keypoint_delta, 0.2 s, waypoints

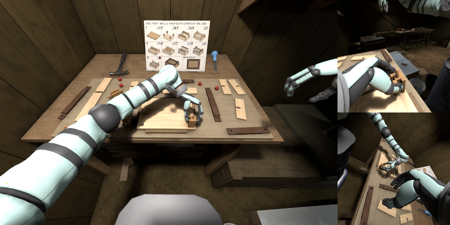R 352 210 231, 0 100 0, -88 0 47, 38, tips 13 14 105, 17 65 105, 3 65 105. L 100 395 289, 1 74 -67, -100 3 2, 22, tips 13 -21 104, 18 -56 105, 3 -55 106. Base. Head 1 42. Camera 465, 0 77 64, 100 0 0

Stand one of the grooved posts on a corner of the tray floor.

R501500499502501501495499505t499500500i500501500m500499500 L501501501493498498502499498t500501500i500499500m500499500 B499500501 E500500
